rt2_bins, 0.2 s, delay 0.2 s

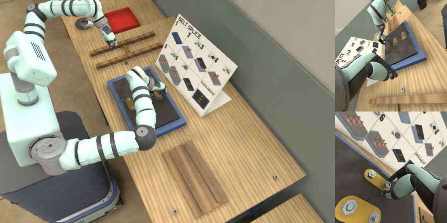R 584 -35 912, 0 -1 -100, 99 -15 0, 19, tips 13 18 105, 13 61 106, 5 37 62. L 470 271 1004, -1 1 -100, -42 91 1, 0, tips 11 -47 100, 16 -33 102, 4 -37 103. Base. Camera 290 -717 1887, 25 50 -83, 90 -44 0

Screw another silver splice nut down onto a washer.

0 128 127 128 127 128 207 195 128 128 128 128 128 128 128 128 128 128 128 128 128 128 128 255 128 128 128 128 128 128 128 128 128 128 128 128
